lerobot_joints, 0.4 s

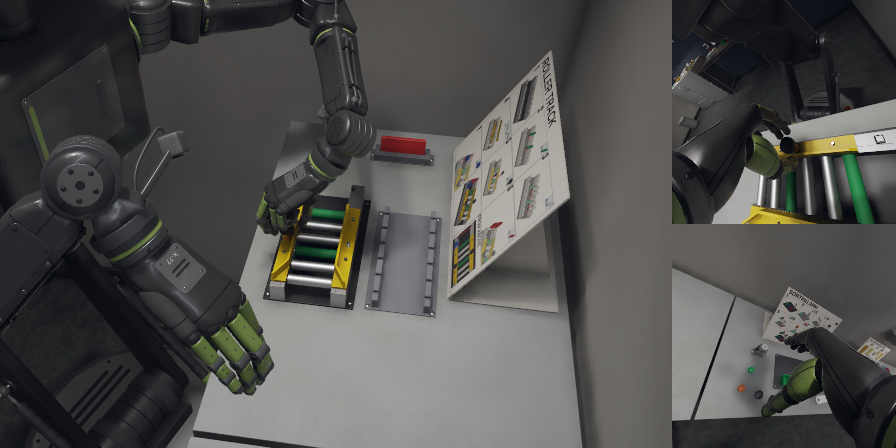R joints 82 49 -48 112 -114 104 -131, 487 -229 373, 0 0 -100, 100 0 0, 96, tips 15 -12 123, 21 106 124, 4 106 125, -13 107 122, -28 104 102. L joints 78 59 -102 110 115 -73 -98, 303 214 82, -1 0 -100, 76 65 -1, 35, tips 15 -22 124, 24 -72 125, 6 -72 125, -10 -41 64, -21 -39 59. Torso joints 459. Base. Camera 807 -580 991, -33 64 -70, 88 47 1
{"right_j1.pos": 81.7, "right_j2.pos": 49.3, "right_j3.pos": -47.9, "right_j4.pos": 112.4, "right_j5.pos": -114.5, "right_j6.pos": 104.0, "right_j7.pos": -130.6, "right_grip.pos": 100, "right_thumb_x.pos": 14.9, "right_thumb_y.pos": -11.9, "right_thumb_z.pos": 123.1, "right_index_x.pos": 21.1, "right_index_y.pos": 105.6, "right_index_z.pos": 124.2, "right_middle_x.pos": 3.9, "right_middle_y.pos": 106.2, "right_middle_z.pos": 125.3, "right_ring_x.pos": -12.5, "right_ring_y.pos": 106.7, "right_ring_z.pos": 121.6, "right_little_x.pos": -28.2, "right_little_y.pos": 104.4, "right_little_z.pos": 102.2, "left_j1.pos": 77.6, "left_j2.pos": 59.4, "left_j3.pos": -101.6, "left_j4.pos": 110.3, "left_j5.pos": 115.1, "left_j6.pos": -73.0, "left_j7.pos": -97.7, "left_grip.pos": 37, "left_thumb_x.pos": 15.0, "left_thumb_y.pos": -21.7, "left_thumb_z.pos": 124.2, "left_index_x.pos": 23.6, "left_index_y.pos": -71.6, "left_index_z.pos": 124.9, "left_middle_x.pos": 6.4, "left_middle_y.pos": -72.3, "left_middle_z.pos": 125.4, "left_ring_x.pos": -9.8, "left_ring_y.pos": -41.4, "left_ring_z.pos": 64.4, "left_little_x.pos": -21.3, "left_little_y.pos": -39.1, "left_little_z.pos": 58.8, "t1.pos": 459.1, "forward.pos": 0.0, "left.pos": 0.0, "turn_left.pos": 0.0}

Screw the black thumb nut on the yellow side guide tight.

{"right_j1.pos": 81.7, "right_j2.pos": 49.2, "right_j3.pos": -48.0, "right_j4.pos": 112.3, "right_j5.pos": -114.5, "right_j6.pos": 103.9, "right_j7.pos": -130.6, "right_grip.pos": 100, "right_thumb_x.pos": 14.9, "right_thumb_y.pos": -11.9, "right_thumb_z.pos": 123.1, "right_index_x.pos": 21.1, "right_index_y.pos": 105.6, "right_index_z.pos": 124.3, "right_middle_x.pos": 3.9, "right_middle_y.pos": 106.2, "right_middle_z.pos": 125.3, "right_ring_x.pos": -12.6, "right_ring_y.pos": 106.7, "right_ring_z.pos": 121.6, "right_little_x.pos": -28.2, "right_little_y.pos": 104.3, "right_little_z.pos": 102.2, "left_j1.pos": 74.5, "left_j2.pos": 74.6, "left_j3.pos": -102.4, "left_j4.pos": 122.3, "left_j5.pos": 105.8, "left_j6.pos": -45.6, "left_j7.pos": -61.1, "left_grip.pos": 37, "left_thumb_x.pos": 14.4, "left_thumb_y.pos": -21.5, "left_thumb_z.pos": 124.3, "left_index_x.pos": 23.7, "left_index_y.pos": -71.4, "left_index_z.pos": 125.0, "left_middle_x.pos": 6.3, "left_middle_y.pos": -72.8, "left_middle_z.pos": 125.5, "left_ring_x.pos": -9.9, "left_ring_y.pos": -40.9, "left_ring_z.pos": 65.0, "left_little_x.pos": -21.1, "left_little_y.pos": -39.2, "left_little_z.pos": 59.0, "t1.pos": 459.1, "forward.pos": 0.0, "left.pos": -0.1, "turn_left.pos": 0.0}
